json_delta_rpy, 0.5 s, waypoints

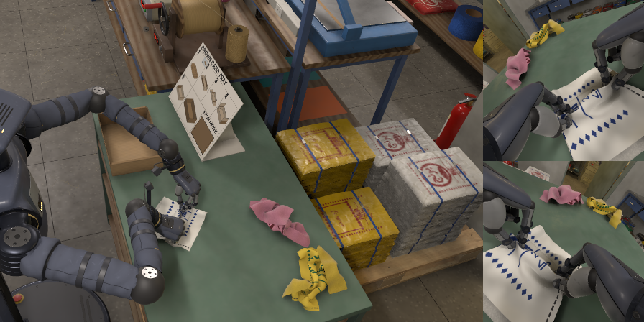R 514 -80 864, 9 21 -97, 92 -39 0, 1, tips 18 34 125, 25 50 125, 7 50 126, -10 43 56, -22 41 51. L 583 20 865, -16 -15 -98, -69 73 0, 1, tips 15 -36 124, 26 -50 126, 5 -53 125, -10 -43 56, -22 -42 51. Base. Camera 226 -1037 2270, 33 62 -72, 93 -36 11

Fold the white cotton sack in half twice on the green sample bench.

{"right": {"position": {"x": -4.6, "y": -4.5, "z": -0.6}, "rotation": {"roll": -0.1, "pitch": 0.1, "yaw": -15.2}, "grip": 0.00, "thumb": {"thumb_x": -1.1, "thumb_y": 23.8, "thumb_z": -8.4}, "index": {"index_x": -4.5, "index_y": -11.4, "index_z": -4.7}, "middle": {"middle_x": -1.9, "middle_y": -10.2, "middle_z": -5.5}, "ring": {"ring_x": -0.3, "ring_y": 0.4, "ring_z": 0.1}, "little": {"little_x": 0.5, "little_y": 0.0, "little_z": 0.0}}, "left": {"position": {"x": 21.7, "y": -23.7, "z": -1.4}, "rotation": {"roll": 0.0, "pitch": 0.1, "yaw": -14.9}, "grip": 0.00, "thumb": {"thumb_x": 2.6, "thumb_y": -23.6, "thumb_z": -9.4}, "index": {"index_x": -5.7, "index_y": 13.0, "index_z": -5.7}, "middle": {"middle_x": -0.4, "middle_y": 11.5, "middle_z": -6.3}, "ring": {"ring_x": -0.1, "ring_y": -0.3, "ring_z": -0.1}, "little": {"little_x": 0.4, "little_y": 0.0, "little_z": -0.1}}}
